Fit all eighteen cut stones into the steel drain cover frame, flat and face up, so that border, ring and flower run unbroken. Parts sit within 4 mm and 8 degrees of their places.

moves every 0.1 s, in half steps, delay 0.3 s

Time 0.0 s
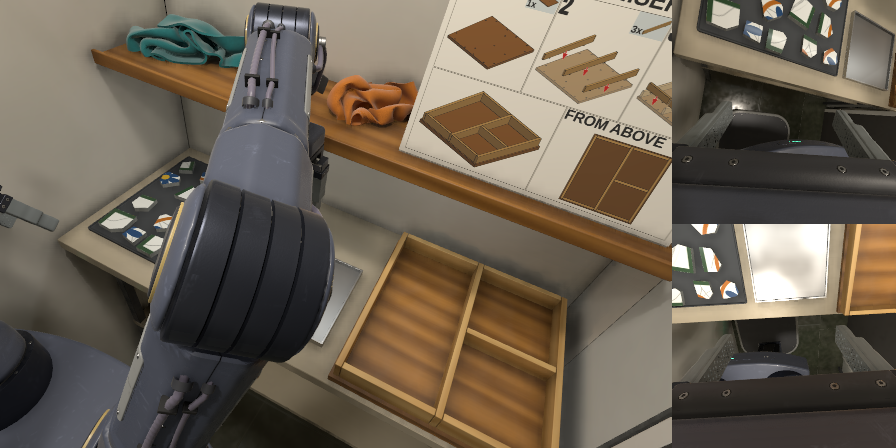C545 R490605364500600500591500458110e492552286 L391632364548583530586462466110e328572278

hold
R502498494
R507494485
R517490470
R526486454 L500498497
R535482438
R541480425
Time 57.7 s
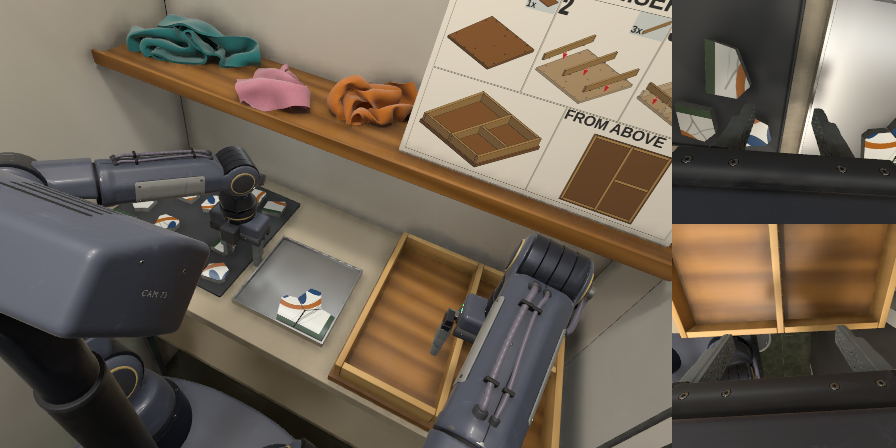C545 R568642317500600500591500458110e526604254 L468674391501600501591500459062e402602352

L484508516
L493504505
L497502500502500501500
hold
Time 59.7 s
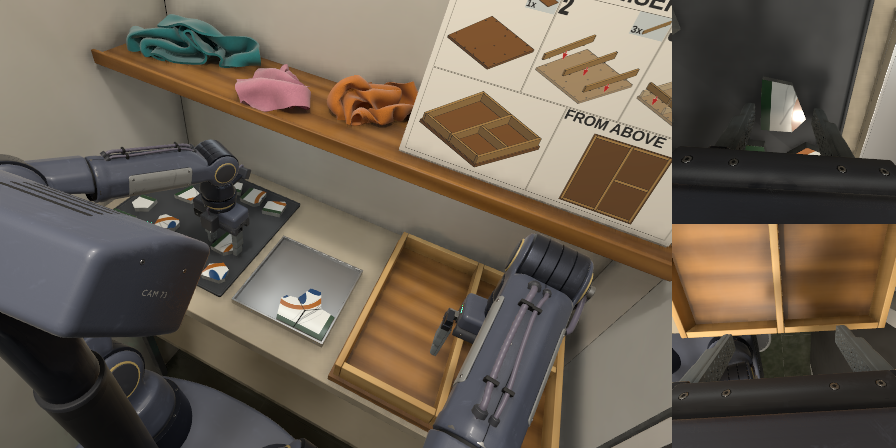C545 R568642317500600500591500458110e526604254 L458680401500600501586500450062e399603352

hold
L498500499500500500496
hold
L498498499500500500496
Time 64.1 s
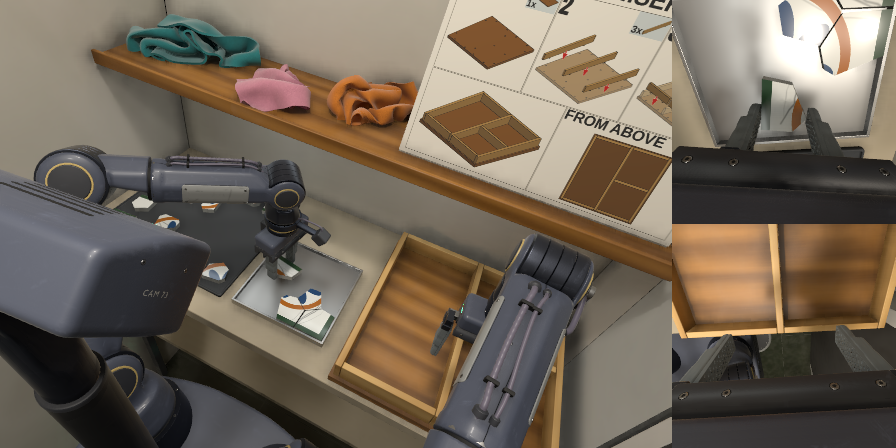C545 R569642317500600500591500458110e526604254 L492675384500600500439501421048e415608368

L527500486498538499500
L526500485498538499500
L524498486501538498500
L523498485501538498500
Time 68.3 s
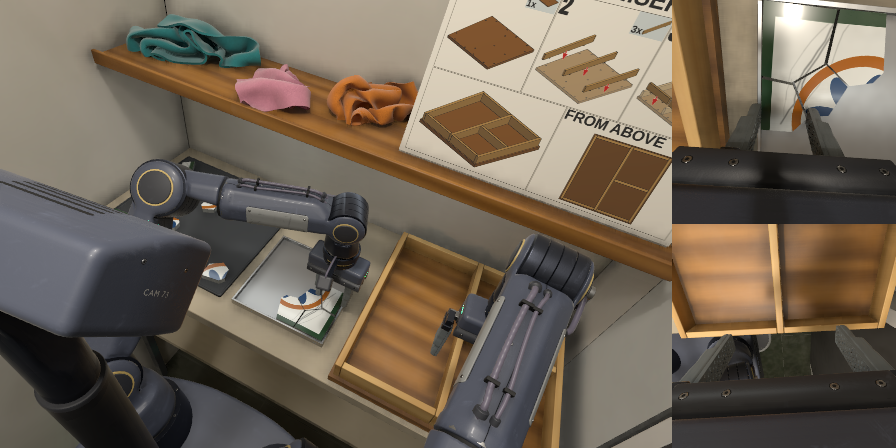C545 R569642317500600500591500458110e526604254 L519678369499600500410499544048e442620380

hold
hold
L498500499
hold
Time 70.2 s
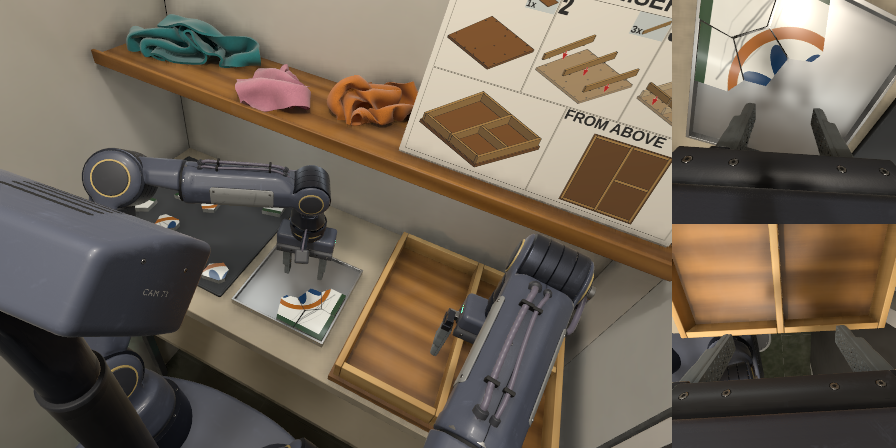C545 R569642317500600500591500458110e526604254 L501675384500600500401500514060e425615379

L431494558502466501503
L430496559500464500500
L431500555500464500500
L429500558500464500500
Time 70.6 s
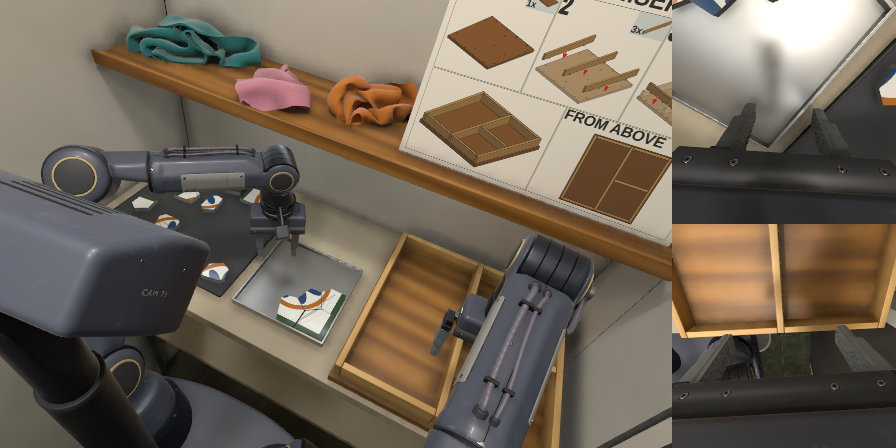C545 R569642317500600500591500458110e526604254 L486675396500600500401500487060e412613375

L429500558500464500500
L427500556502464501500
L427502556502464501500
L427500559500464500500
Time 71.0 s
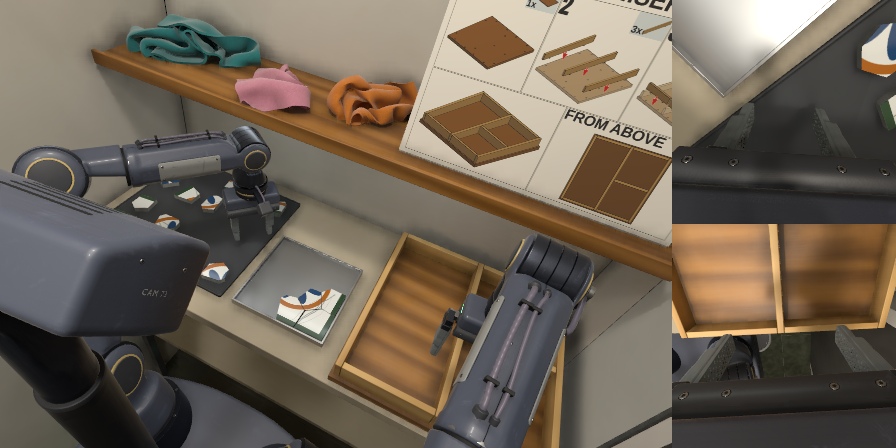C545 R568642317500600500591500458110e526604254 L471675409501600499408500461063e403611371

L427498559500464500500
L430496556502464501500
L427496556502464501500
L427500556500466500500
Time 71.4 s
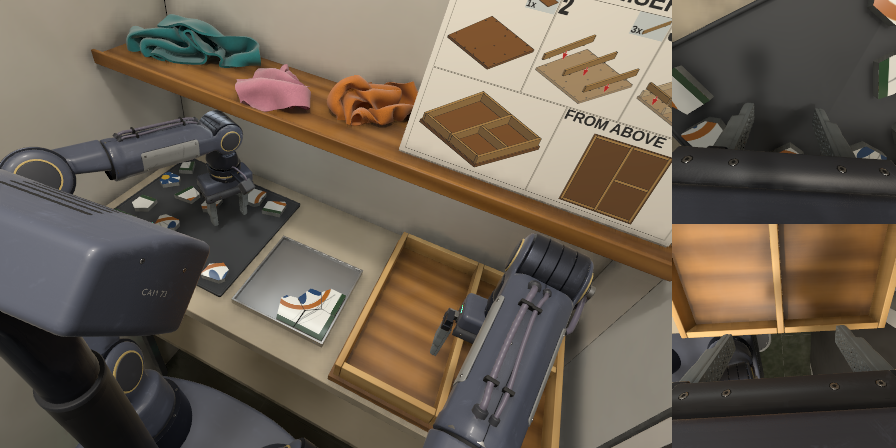C545 R568642317500600500591500458110e526604254 L455675422501600499422500438063e398611369

L426502558500464500500
L430502556500464500500
L434502552500466500500e488518521
L446502541502474501500
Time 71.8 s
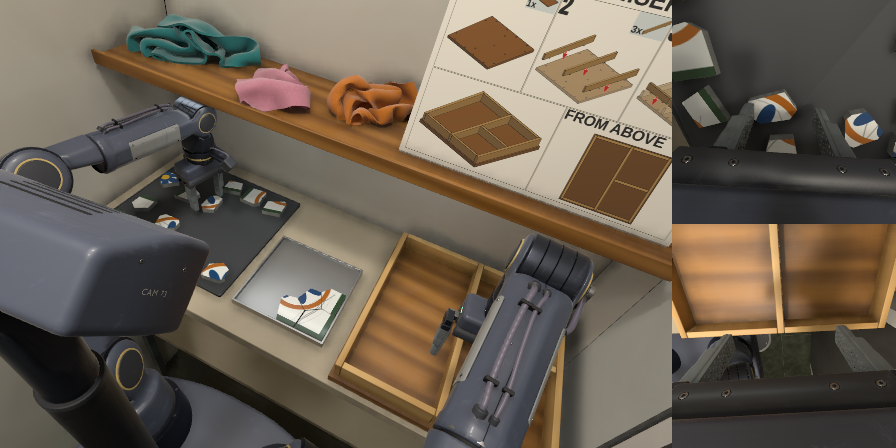C545 R568642317500600500591500458110e526604254 L440675434501600500441500419063e395612369

L467500524502484501500
L483500512502492501500
L493502505500496500500
hold
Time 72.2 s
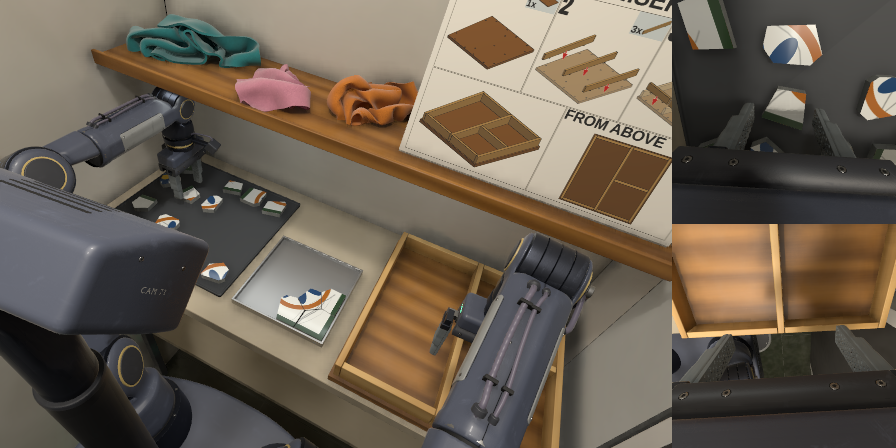C545 R568642317500600500591500458110e526604254 L427676444501600500460500408063e393616373

hold
hold
hold
hold
L500498497
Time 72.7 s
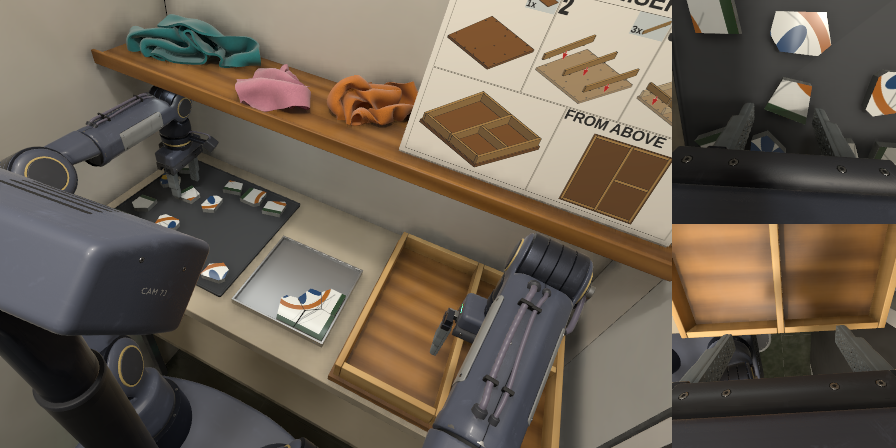C545 R568642317500600500591500458110e526604254 L426676445501600500463500407063e393616374

hold
hold
L500498497
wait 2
L501502498
L500506497
L498512496
L498514496
L498512499
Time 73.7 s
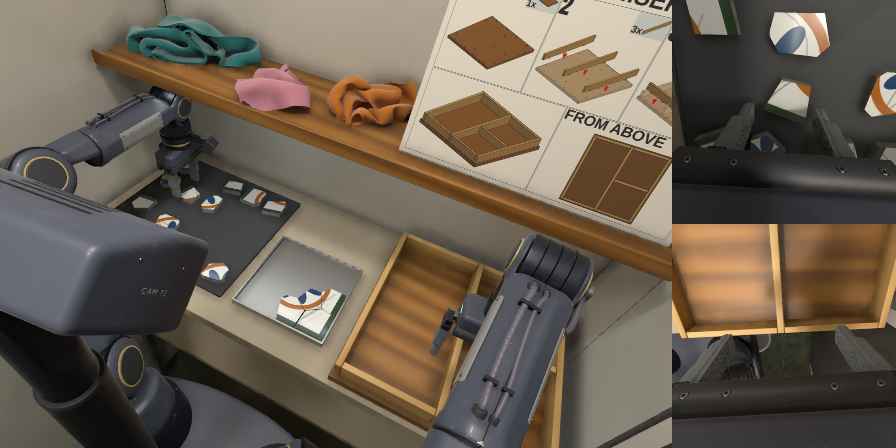C545 R568642317500600500591500458110e526604254 L426676445501600500463500407063e393616374

L500508500
hold
hold
L500498497500500500496
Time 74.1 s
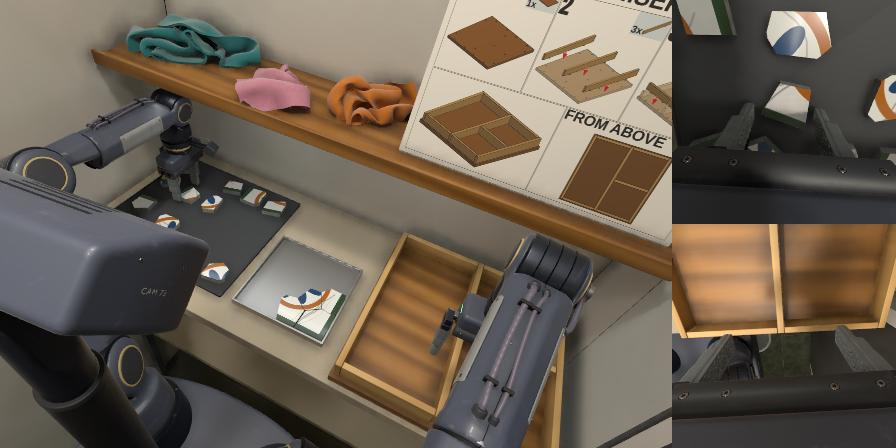C545 R568642317500600500591500458110e526604254 L426679445501600500463500407063e392616374

hold
hold
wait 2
L498498499502500501496
hold
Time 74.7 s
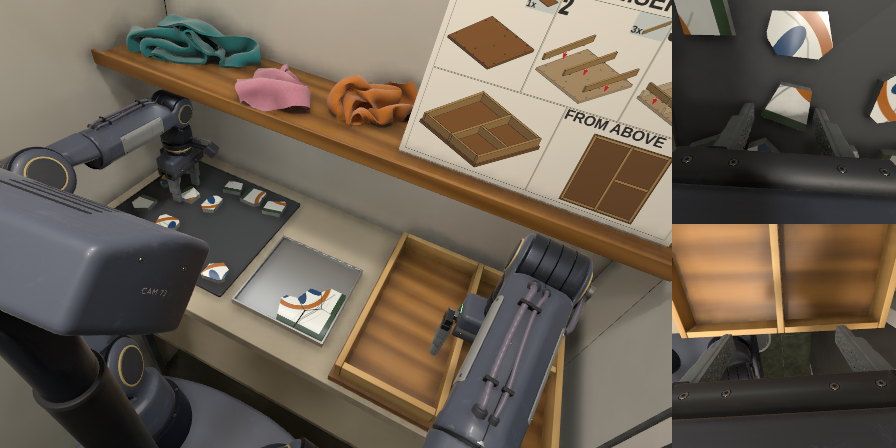C545 R568642317500600500591500458110e526604254 L426680445500600499463500407063e393616374

L500498500500500500496
hold
L501500498500500500496
hold
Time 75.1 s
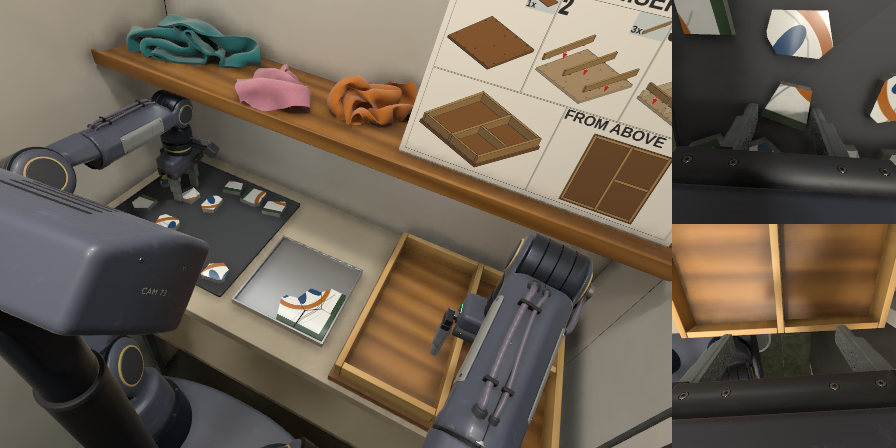C545 R568642317500600500591500458110e526604254 L426679445500600500463500407055e393616374

L500500497
hold
L498500499501500498496
hold
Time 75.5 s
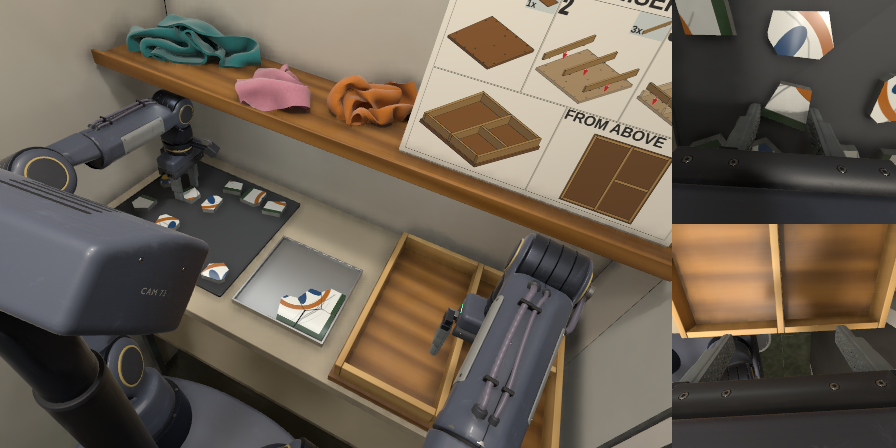C545 R568642317500600500591500458110e526604254 L426679445500600500463500407050e393616374

hold
L498498499
L498494499
L498490499
L501484496
L505480491500496500500
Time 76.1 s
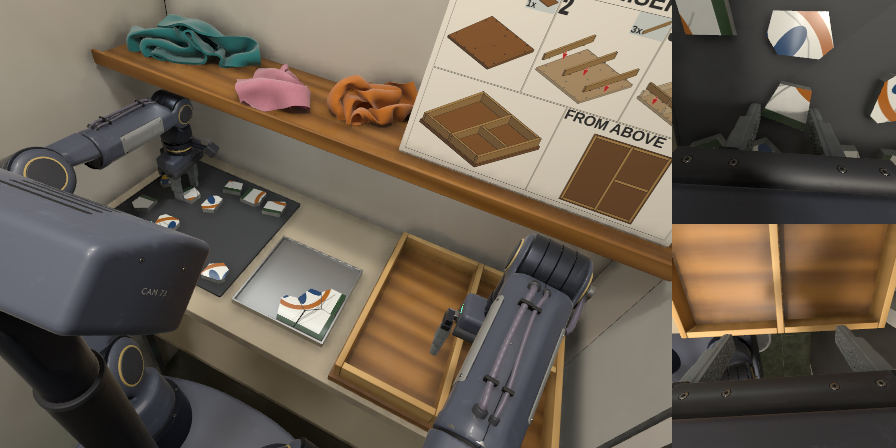C545 R568642317500600500591500458110e526604254 L426679445500600500463500407050e393616374

L510480482500490500500
L522484464500478500500
L535490446500468500500
L541494438500464500500
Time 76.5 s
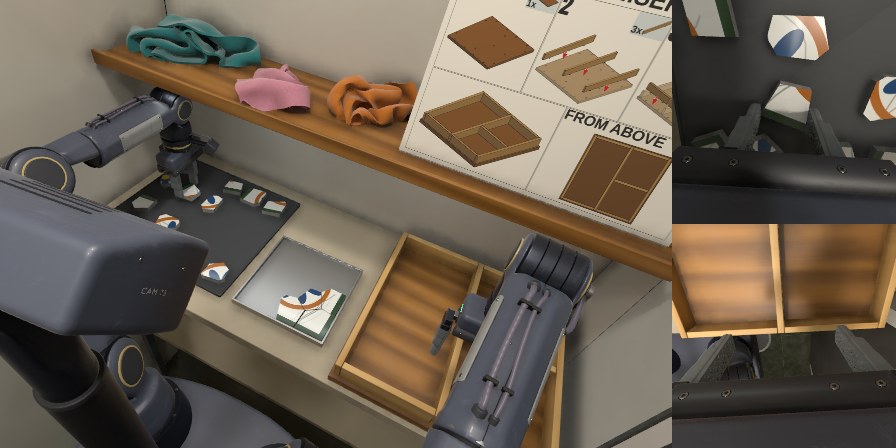C545 R568642317500600500591500458110e526604254 L426676444501600500465500406050e393616373

L540496437498462499500
L541496438498462499500
L542498436500462500500
L545498436500462500500
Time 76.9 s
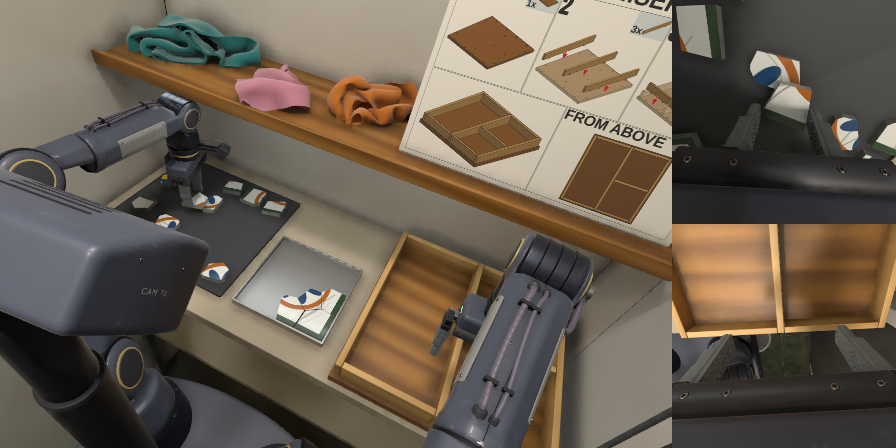C545 R568642317500600500591500458110e526604254 L434675433500600501488501401050e394611366

L544500438498462499500
L544500438498462499500
L542498436498460499500
L541498438500462500500
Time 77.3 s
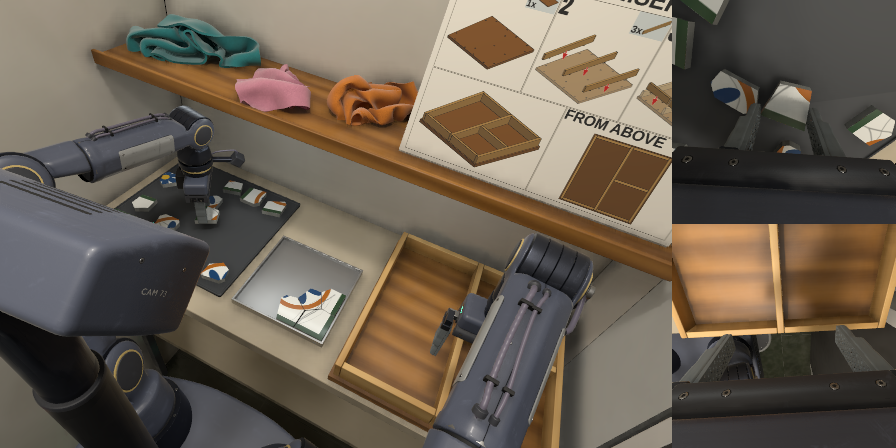C545 R568642317500600500591500458110e526604254 L443675420500600501516501401050e395607359

L542498436500462500500
L544498438500462500500
L543498439498460499500
L541498438498460499500
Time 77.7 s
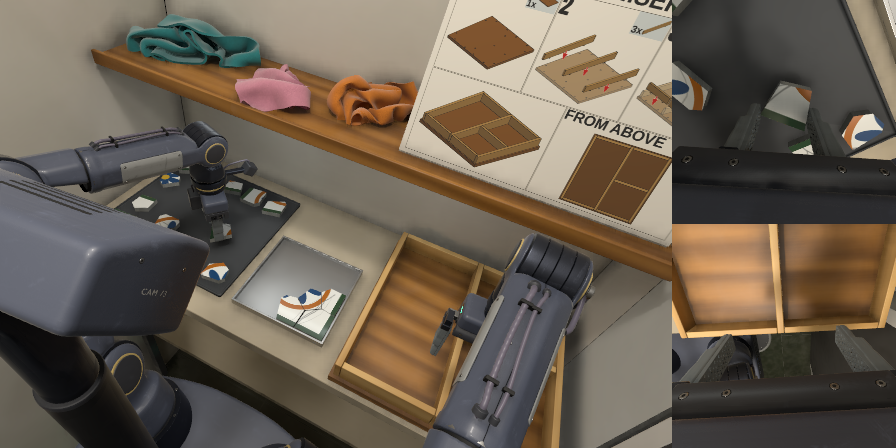C545 R568642317500600500591500458110e526604254 L453675407500600501543501410050e396605355

L540500437500462500500
L540500437500462500500
L540500437498462499500
L542498436498462499500
